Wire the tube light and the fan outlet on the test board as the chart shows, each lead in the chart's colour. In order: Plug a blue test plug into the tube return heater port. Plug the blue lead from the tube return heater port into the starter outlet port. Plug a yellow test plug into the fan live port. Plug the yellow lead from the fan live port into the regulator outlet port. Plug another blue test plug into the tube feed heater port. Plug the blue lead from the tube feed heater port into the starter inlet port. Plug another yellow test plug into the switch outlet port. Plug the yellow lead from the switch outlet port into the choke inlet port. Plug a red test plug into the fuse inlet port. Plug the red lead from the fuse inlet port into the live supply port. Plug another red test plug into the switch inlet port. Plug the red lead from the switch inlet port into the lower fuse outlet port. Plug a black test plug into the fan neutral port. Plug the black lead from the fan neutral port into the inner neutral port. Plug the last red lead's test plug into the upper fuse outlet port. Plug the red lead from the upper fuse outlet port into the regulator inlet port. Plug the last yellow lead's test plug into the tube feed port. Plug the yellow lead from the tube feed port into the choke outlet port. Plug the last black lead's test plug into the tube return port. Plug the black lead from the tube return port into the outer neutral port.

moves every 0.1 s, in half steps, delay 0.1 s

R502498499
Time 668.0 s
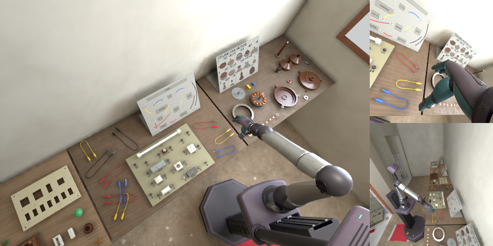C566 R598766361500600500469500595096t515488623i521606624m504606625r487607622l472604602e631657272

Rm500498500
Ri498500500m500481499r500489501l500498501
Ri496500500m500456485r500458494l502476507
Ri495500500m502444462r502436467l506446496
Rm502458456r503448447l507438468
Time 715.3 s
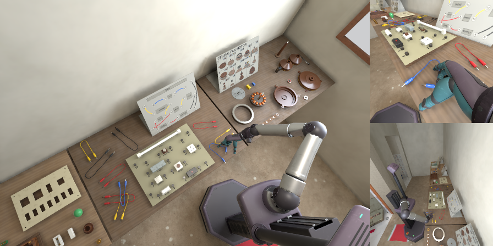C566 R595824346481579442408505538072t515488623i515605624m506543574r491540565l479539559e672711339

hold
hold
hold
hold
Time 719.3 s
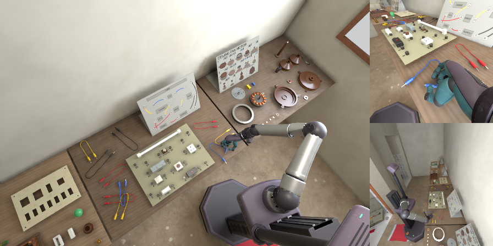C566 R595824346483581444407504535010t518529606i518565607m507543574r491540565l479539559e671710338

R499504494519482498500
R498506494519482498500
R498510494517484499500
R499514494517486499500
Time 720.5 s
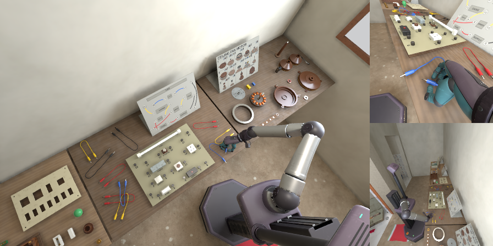C566 R596830345490589456402500522010t518529606i518565607m507543574r491540565l479539559e671713340

hold
hold
hold
hold
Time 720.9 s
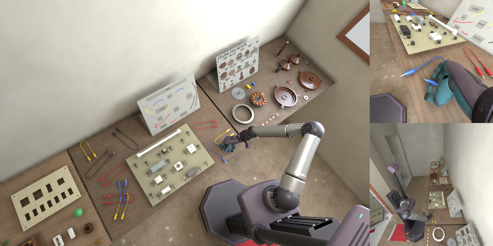C566 R596831345490589456402500522010t518529606i518565607m507543574r491540565l479539559e671713340

R499500498
R499502498
hold
hold
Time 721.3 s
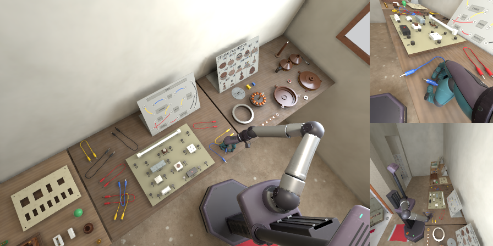C566 R595831345490589456402500522010t518529606i518565607m507543574r491540565l479539559e671714340

R502502499
hold
Ri500500501
Rt499500501
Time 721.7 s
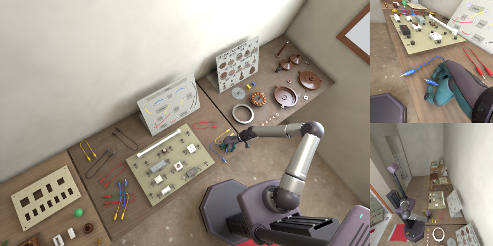C566 R596831345490589456402500522010t518529606i518565607m507543574r491540565l479539559e671714340

hold
hold
Rt499505500i500495500
hold
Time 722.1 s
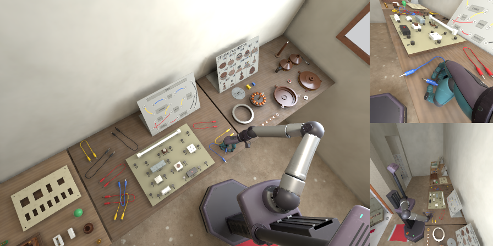C566 R596831346490589456402500522009t518529607i518564608m507543574r491540565l479539559e671714340

R501502497
R501500497i501495500
Ri501495500
R499500498t500502500
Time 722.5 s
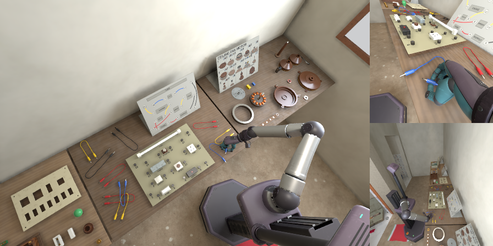C566 R596831345490589456402500522002t518534606i519558608m507543574r491540565l479539559e671713340

Rt500499500i500500499
Rt500501498i500498498m500500498r499501499l500500499
Rt500502498i500497498m500500497r500500497l501500497
R501502497t500502499i500498499m500500497
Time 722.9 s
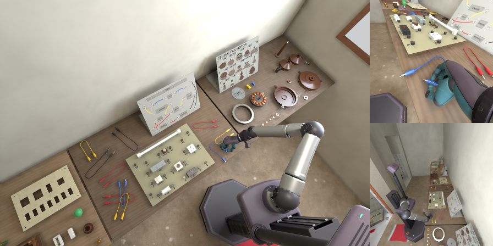C566 R595831345490589456402500522002t518533606i519557607m507543573r490540565l479539559e671714340

Rt500501500i500498500m500500497r500500497
Rm500500497l500501498
hold
Rm500501498r500501499
Rt500501499r500501498
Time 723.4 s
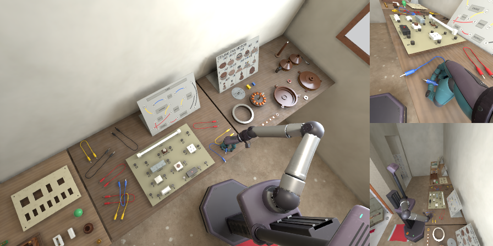C566 R596831345490589456402500522001t518534606i519557607m507543569r490540561l479540555e671714340

Rt500502499i500497499m500501498l500500499
Rt500503499m500500498r500501498l500501498
R501498497i501496499m500500498r500501498
R501494497m500500498
R501490497l500500499
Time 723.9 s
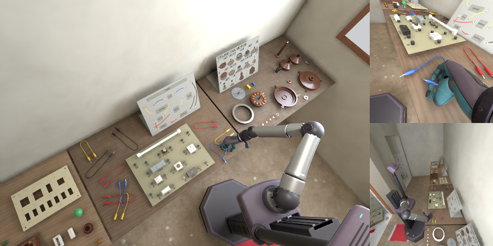C566 R596831345490589456402500522001t518534606i519557608m507544566r490542559l479541553e671713340

R501486497t500502499i500498499
R501482497t500501499m500500501r500500501l500500501
R499480498m500500502
R499482498l501499502
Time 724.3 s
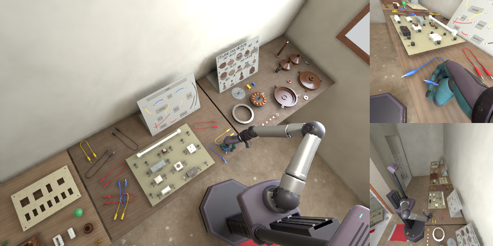C566 R596829345490589456402500522001t518534606i518557608m507544566r490542559l478541553e671711339

Rr500500501
hold
hold
hold
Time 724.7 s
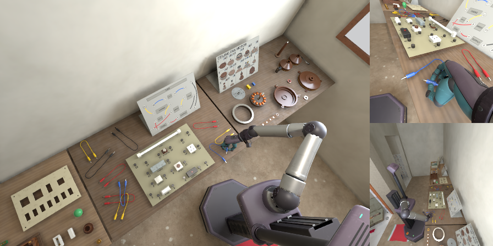C566 R596827345490589456402500522001t518534606i518557608m507544567r490542560l479540555e671710338

hold
hold
hold
hold
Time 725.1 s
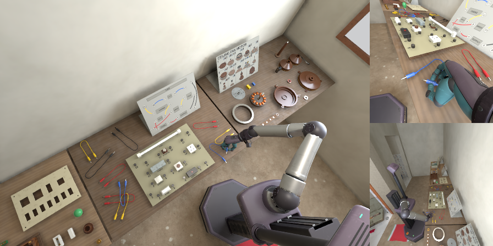C566 R596827345490589456402500522001t518534606i518557608m507544567r490542560l479540555e671710339

hold
hold
hold
hold
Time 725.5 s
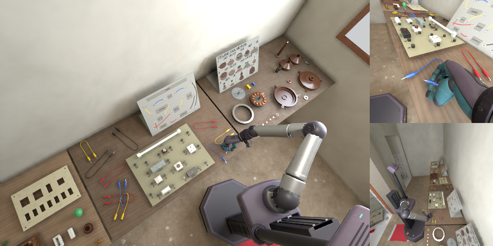C566 R596827345490589456402500522001t518534606i518557608m507544567r490542560l479540555e671710339

hold
hold
hold
hold
